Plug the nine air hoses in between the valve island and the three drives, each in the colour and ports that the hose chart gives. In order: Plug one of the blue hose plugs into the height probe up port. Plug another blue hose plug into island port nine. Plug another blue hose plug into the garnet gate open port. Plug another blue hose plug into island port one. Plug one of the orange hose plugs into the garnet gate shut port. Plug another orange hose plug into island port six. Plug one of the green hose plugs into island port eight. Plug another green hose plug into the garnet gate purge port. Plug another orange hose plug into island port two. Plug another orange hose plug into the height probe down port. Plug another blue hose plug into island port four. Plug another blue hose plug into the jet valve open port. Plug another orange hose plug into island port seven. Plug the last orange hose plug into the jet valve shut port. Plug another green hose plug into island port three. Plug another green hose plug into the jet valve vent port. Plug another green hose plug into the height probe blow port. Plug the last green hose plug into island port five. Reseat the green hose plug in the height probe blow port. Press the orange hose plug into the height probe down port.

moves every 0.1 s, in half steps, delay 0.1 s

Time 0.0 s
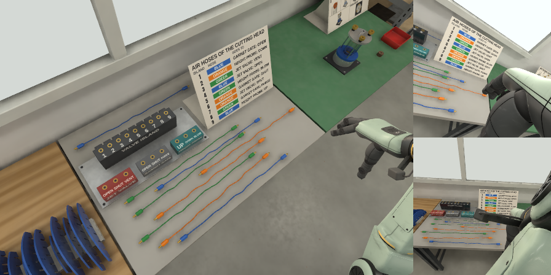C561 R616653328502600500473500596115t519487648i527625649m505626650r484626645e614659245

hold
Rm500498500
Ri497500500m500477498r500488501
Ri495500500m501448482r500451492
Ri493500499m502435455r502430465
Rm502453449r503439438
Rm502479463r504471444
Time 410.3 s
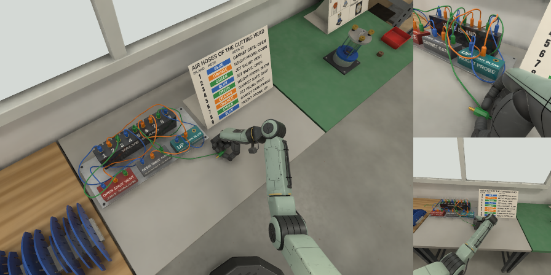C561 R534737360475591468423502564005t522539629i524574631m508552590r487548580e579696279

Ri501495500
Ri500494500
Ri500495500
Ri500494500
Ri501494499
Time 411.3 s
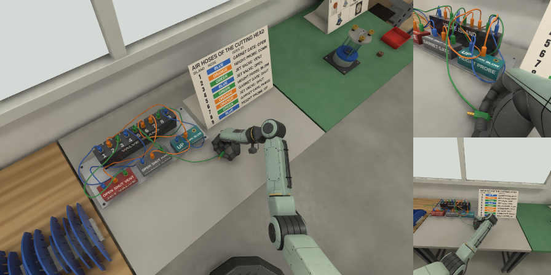C561 R534737360475591468423502564002t522537629i525565631m508552588r487549578e579696279

Rt501509496m500500496r500500497
Ri502489494m500500496r500500497
Rm500500496r500500497
Rm500500496r500501497
hold
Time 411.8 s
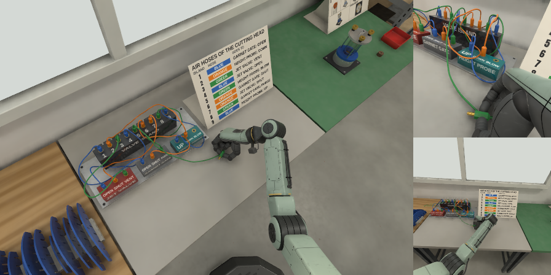C561 R534737360475591468423502564001t521538628i525565632m508552581r487549573e579696279

R499500502t501509496m500500496r500501497
hold
R500498500m500501498r500501497
R501494498
R501490498m500502499r500501498
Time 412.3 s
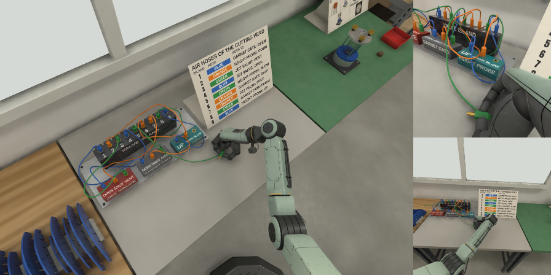C561 R534737361475591468423502564002t521538628i525565632m508552577r487550569e579696279

R500480500
R499470502
R500460500
R501460498
R502474501
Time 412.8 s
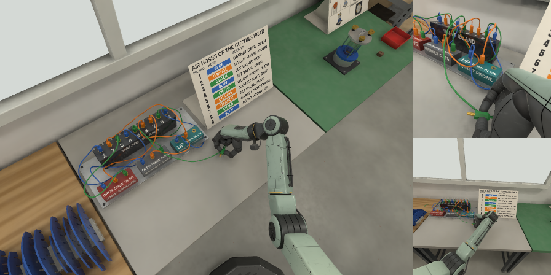C561 R534729361475591468423502564002t521538628i525565632m508554576r487551567e579695280

hold
R500500500
hold
hold
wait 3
R500498500500514500500
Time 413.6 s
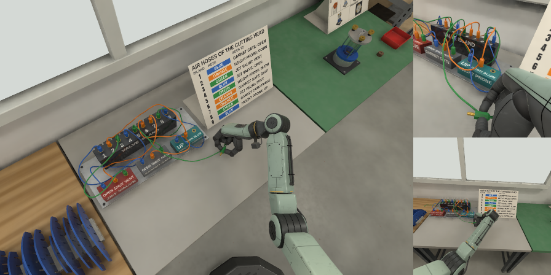C561 R534727360475591468423502564002t521538628i525565632m508554576r487551567e579695280

R501494498500530500500
R502494497500536500500
R502494497500536500500
R502496497500536500500
R504496498500534500500
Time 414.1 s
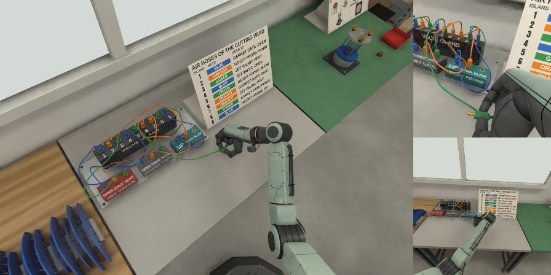C561 R535726361468591475442502581002t521538628i525565632m508554576r487551567e579701272

R505496496500534500500
R505496496500534500500
R505496496500536500500
R505496496500536500500
R506498494500534500500
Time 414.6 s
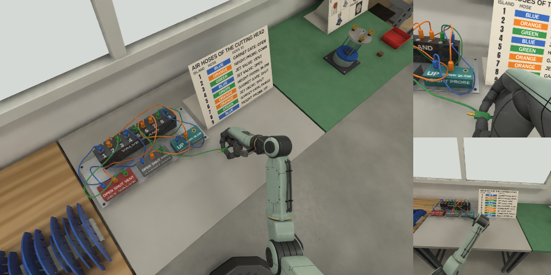C561 R536725361461591487473502596002t521538628i525565632m508554576r487551567e578707262

R509498494501534498500
R511498495501536498500
R509498497500536500500
R511500495500534500500
R509500494500534500500
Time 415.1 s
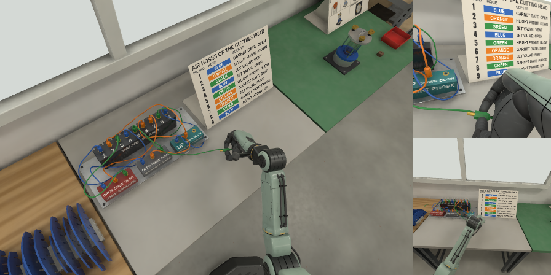C561 R538724360459591501507502600002t521538628i525565631m508554576r487551567e576712253

R511502495500536500500
R512500496501536498500
R512502496499534497500
R512502496498534499500
R512502496500534500500
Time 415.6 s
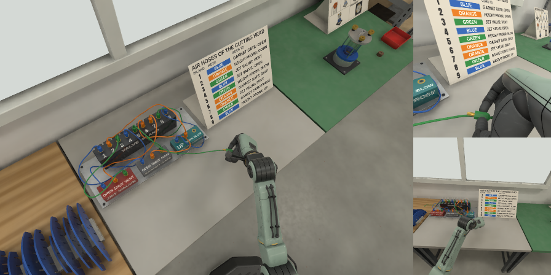C561 R541724360462591515540502592002t521538628i525565631m508554576r487551567e574713247

R512504496500534500500
R514504497500536500500
R516504498498536499500
R514504497498536499500
R514502497501536498500
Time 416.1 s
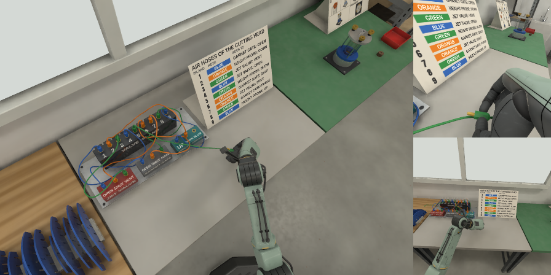C561 R546725360468591527568502573002t521538628i525565631m508554576r487551567e571714246

R516502498501534498500
R516506498498534499500
R514506500498536499500
R513506502498536499500
R512506503500534500500
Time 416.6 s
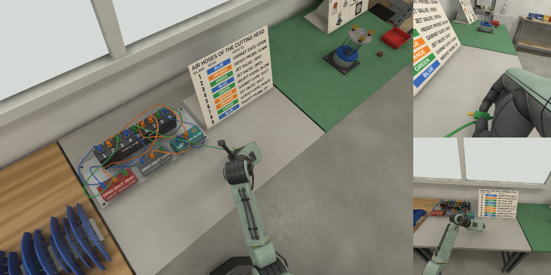C561 R551726360480591536589502545002t521538628i525565631m508554576r487551567e567712248

R513506502500534500500
R513504502498536499500
R512506503498536499500
R512506503500534500500
R513506502500534500500
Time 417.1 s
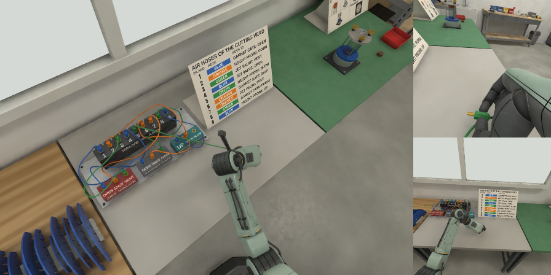C561 R555728361494591541600502510002t521538628i525565631m508554576r487551567e562708257

R511506502498536499500
R508504503498534499500
R506504502498520499500
hold
hold
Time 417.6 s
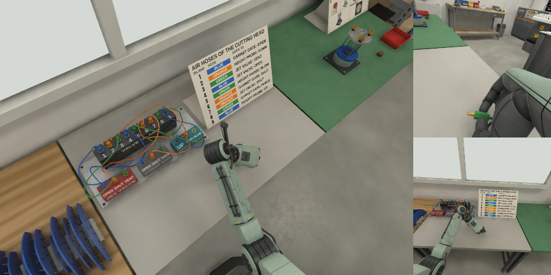C561 R558729361506591541599501484002t521538628i525565631m508554576r487551567e559704263

hold
hold
R497514501
R493526500
R494530498
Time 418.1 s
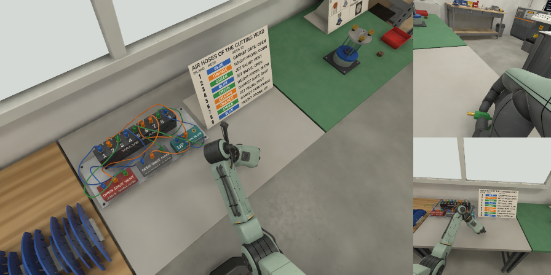C561 R558732361506591540599501484002t521538628i525565631m508554576r487551567e558704263

R496528499
R496522499
R497516501
hold
hold
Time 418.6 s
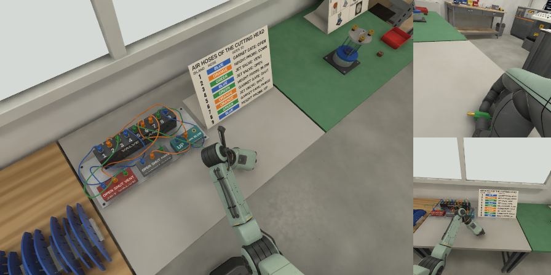C561 R557737361506591541599501484002t521538628i525565631m508554576r487551567e559704262

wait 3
R500500500r500501500
R500498500t502505498i501497497m500499504r500499504
R500496500t501500500i499507498m500500507r500497508
R500492500t501497500i499512499m500499511r500496509
R502482501t500496500i498512499m500499509r500498508
R502474501499498502500r500500505
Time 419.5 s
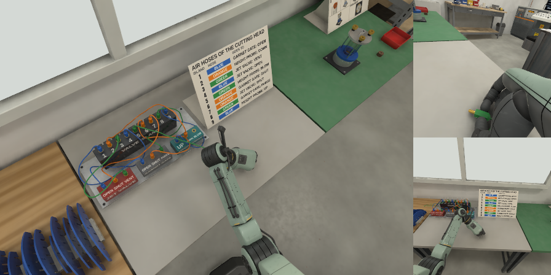C561 R557737361506591540599501484006t522537628i524571630m508553583r487548574e558704262

R502476501494486501500i499503500m500500503r500501503
R500484500488472499500
R500490500487466498500
R502492501485466497500i500499500
R502494501485466497500
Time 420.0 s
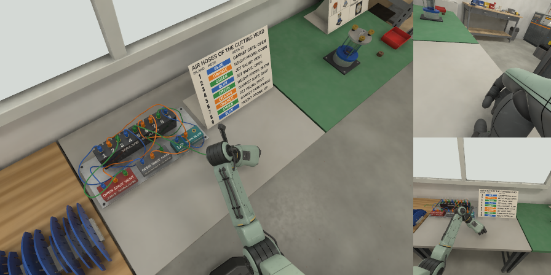C561 R556731361498595532600500505013t522534628i523579630m508553589r487548579e561705261

R500496500486464495500
R502496501486466495500
R502496501487466494500
R502496501487466494500
R499496502487466494500
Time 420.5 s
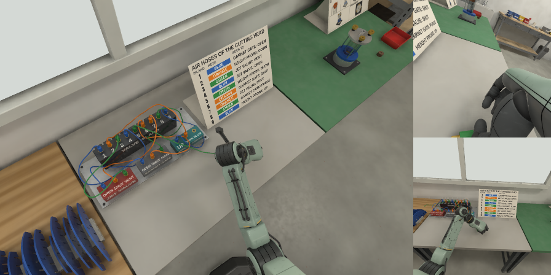C561 R556730361495598517593498538012t522534628i523578630m508553589r487548580e563707260

R499496502488466492500
R500496500490466491500
R502496501491466489500
R501496503491466489500
R499498502491466489500
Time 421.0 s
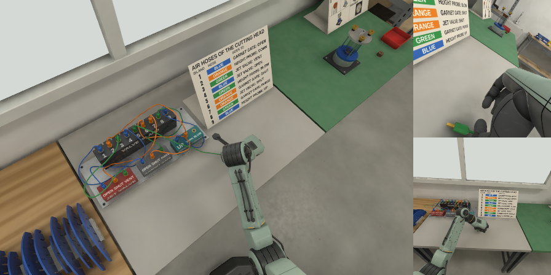C561 R557729360499600506577497564012t522534628i523578630m508553589r487548580e565707259

R499498502491466489500
R499498502493466488500
R500498500493466488500
R500498500495466487500
R499498502495464487500
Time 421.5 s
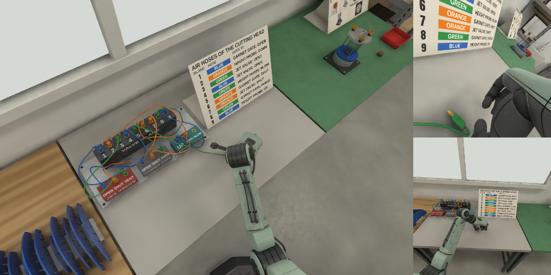C561 R557729360510599499551496586012t522534628i523578630m508553589r487548580e566708258

R499498502496464485500
R499498502497468486500
R498498499500482493500
hold
R500500500
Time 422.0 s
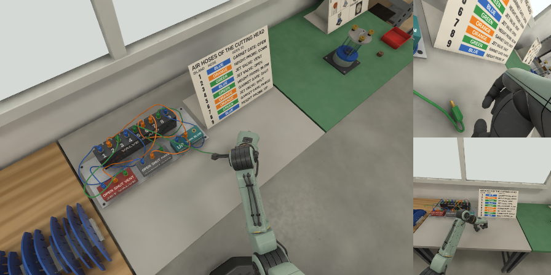C561 R557728361522597500524494597012t522534628i523578630m508553589r487548580e567709256

hold
R500500500500498500500
R500500500499484494500
R498498499499472487500
R498498499498466484500
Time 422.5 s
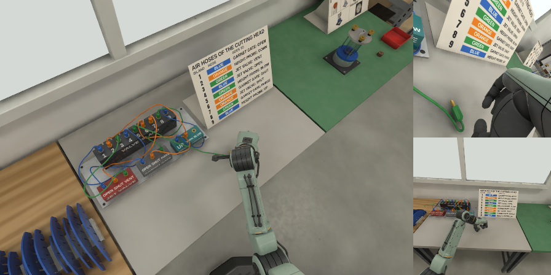C561 R557728361524597501519494598012t522534628i523578630m508553589r487548580e568710255

R497498501500466486500
R500498500502466487500
R500500500503466485500
R500500500505466486500
R497500501505466486500
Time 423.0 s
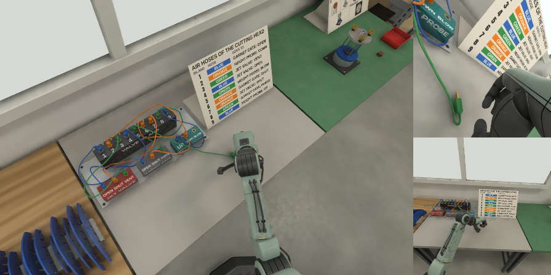C561 R557728361537592514482493598012t522534628i523578630m508553589r487548580e571712250

R497500501505466486500
R497502501506464487500
R498502499508464488500
R501502498508466488500
R500500500508466488500
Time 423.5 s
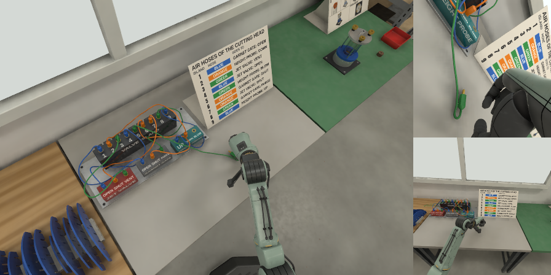C561 R557728362541586530452492587012t522534628i523578630m508553589r487548580e573714245

R498502499509466490500
R498502499511466491500
R499502497511466491500
R501502498511466491500
R501504498513466492500
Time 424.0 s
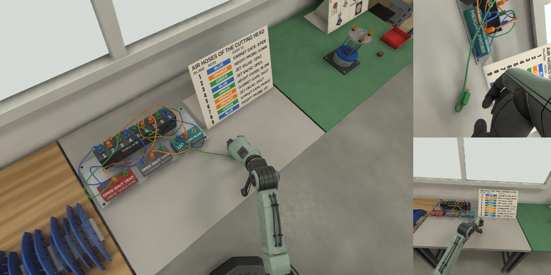C561 R556727363536578551425492566012t522534628i523578630m508553589r487548580e577716239

R500502500513466492500
R500500500513466492500
R500504500513466495500
R500506500515466496500
R501504498515466496500
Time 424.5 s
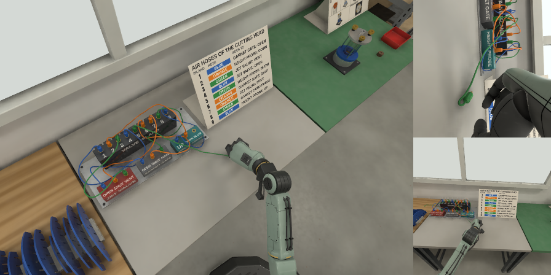C561 R556728363522568570407492537012t522534628i523578630m508553589r487548580e580717235

R501504498514464497500
R501508498514464497500
R500510500514468497500
R500508500508480498500
hold
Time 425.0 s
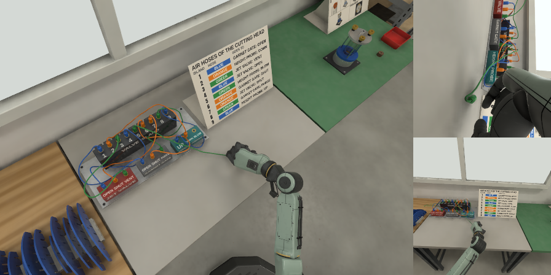C561 R555729363498557582400492504012t522534628i523578630m508553589r487548580e583717236

hold
hold
R496500499500488500500
R493498500500474500500
R492498502499468502500
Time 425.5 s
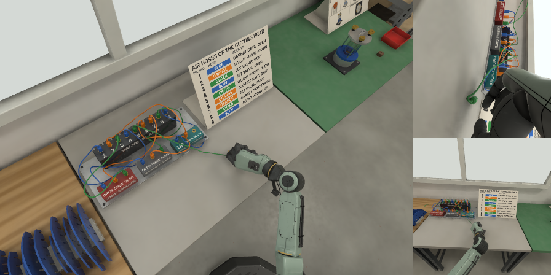C561 R554729363493555583400492497012t522534628i523578630m508553589r487548580e583716237

R492498502499468502500
R493498500498468499500
R491498499498468499500
R491500499500468500500
R492500497500470500500
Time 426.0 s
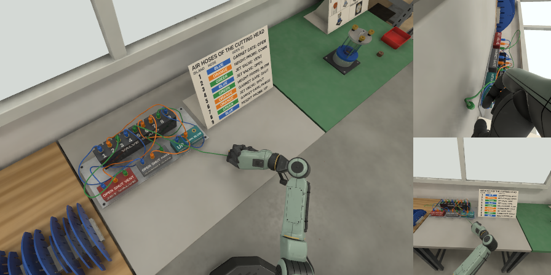C561 R550729363468556577406492467012t522534628i523578630m508553589r487548580e586713249

R493500500498470499500
R492500502498468499500
R492502502498468499500
R492502502498468499500
R493502500499468502500
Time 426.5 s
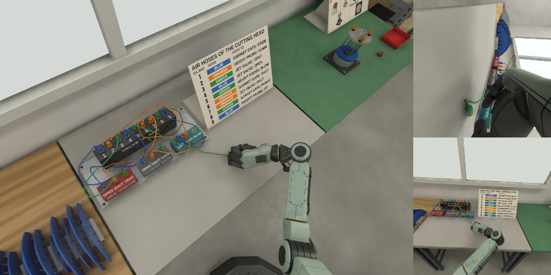C561 R547729362447556564420492440012t522534628i523578630m508553589r487548580e589707263

R493502500500472500500
R496500499498484499500
R497498501498494499500
R500500500
hold
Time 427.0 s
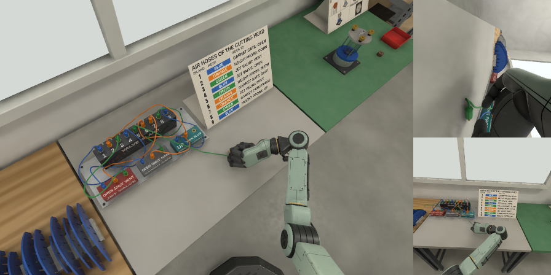C561 R545729361435556552434492425012t522534628i523578630m508553589r487548580e590701273

R500502500
R500514500
R501524498
R501524498
R503520499
